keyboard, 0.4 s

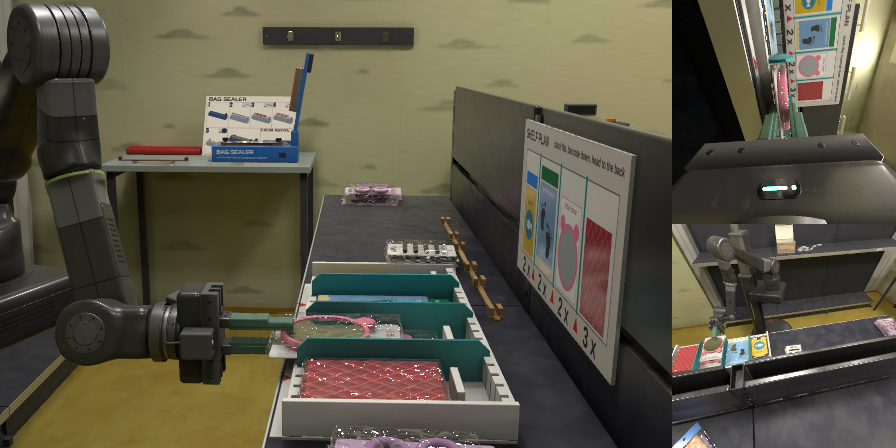R -60 314 820, 100 0 -2, 0 -100 0, 14. Base. Camera 342, 0 22 98, 100 0 0

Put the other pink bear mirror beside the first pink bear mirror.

> f2 s1 x5
